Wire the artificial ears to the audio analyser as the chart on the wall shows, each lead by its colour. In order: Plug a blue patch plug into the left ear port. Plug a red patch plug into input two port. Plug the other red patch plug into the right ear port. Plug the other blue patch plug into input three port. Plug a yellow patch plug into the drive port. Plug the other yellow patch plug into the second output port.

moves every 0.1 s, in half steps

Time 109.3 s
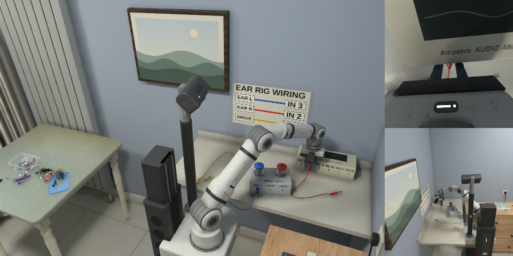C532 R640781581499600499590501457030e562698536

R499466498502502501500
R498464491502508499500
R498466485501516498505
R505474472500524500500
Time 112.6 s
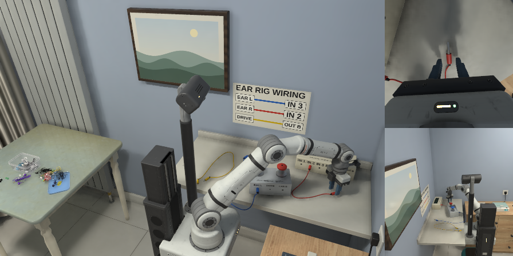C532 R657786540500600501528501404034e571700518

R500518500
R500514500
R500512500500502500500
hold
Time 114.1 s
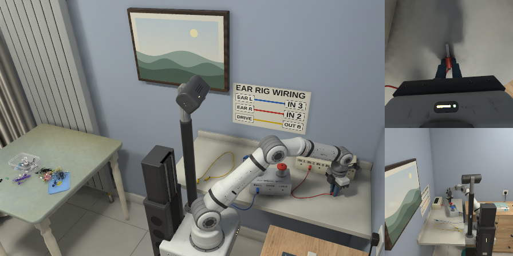C532 R658790540500600500527500404013e572701518

R498492499500498500500
R497486497
R495476497500496500500
R493470496500494500500
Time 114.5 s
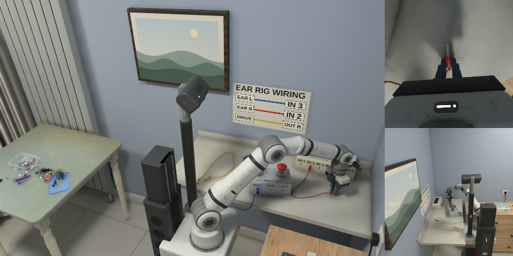C532 R657787540500600500529500404013e571700518

R485466494502490501500
R475468491502484501500
R462472486500478500500
R453474482500472500500
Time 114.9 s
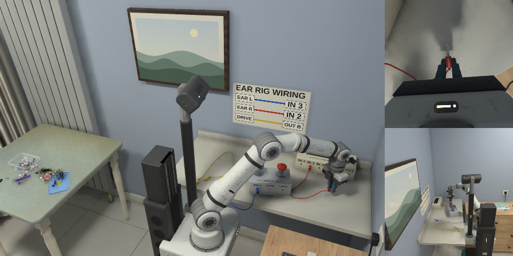C532 R651781537500600501541501409013e565695516

R443478479500472500500
R440482478500474500500
R437488479499474502500
R438490477499474502500
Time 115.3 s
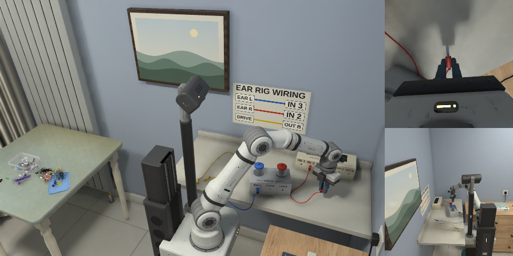C532 R639777533499600501558501419013e555686513

R438494477500476500500
R436492477500476500500
R435494479500476500500
R437496479498474501500
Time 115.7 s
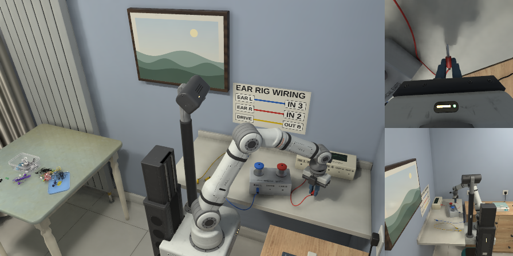C532 R627776529500600501570501429013e544679510

R437500479498472501500
R440504478500470500500
R440506476500470500500
R438506477500470500500
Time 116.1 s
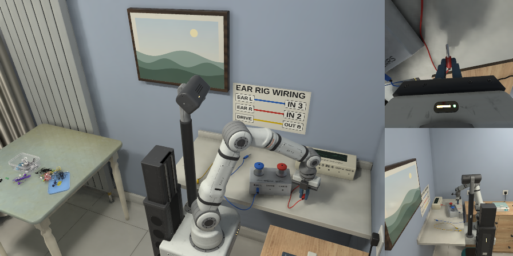C532 R613777524500600500585500447013e534674507

R437510481499468502500
R438512486499468502500
R440512493499468502500
R444512502500470500500
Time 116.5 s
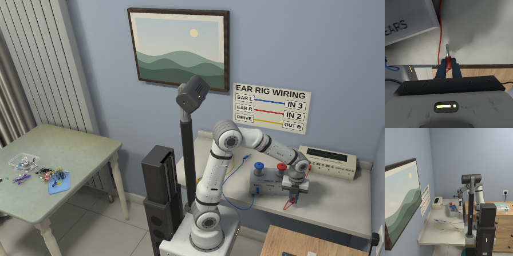C532 R600780521499600500595501468013e524671505

R453512515500472500500
R465512524500476500500
R478508529500482500500
R488506532500488500500
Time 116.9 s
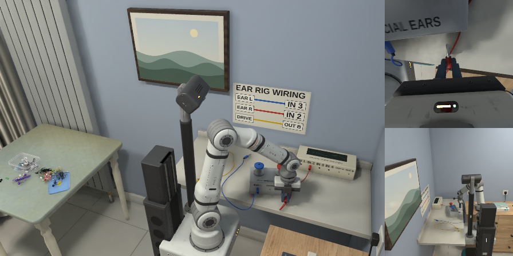C532 R593782525500600500598500482013e519670505

R495502528
R499500520502498501500
hold
hold
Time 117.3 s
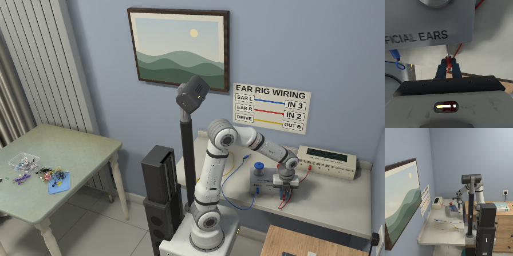C532 R593782529499600500599501485013e520670506

R502500501
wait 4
R499500504
R498500506
R500500506
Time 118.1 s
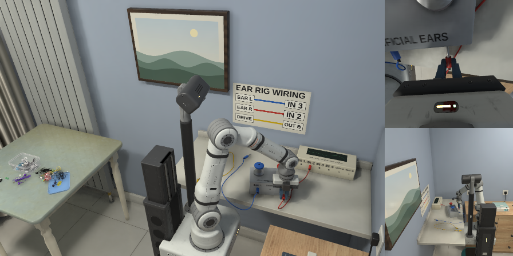C532 R593782530499600500599501485013e520670506

R501500504
R501500504
R501500504
R503500505
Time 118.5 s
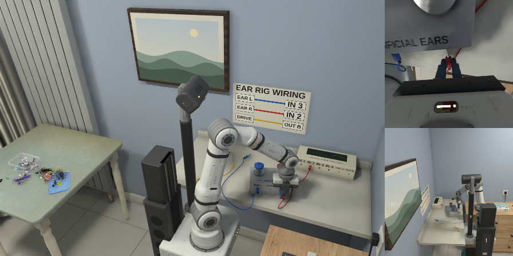C532 R593782531499600500599501485013e520670506

R503500505
R500500506
R500500508
R502500509
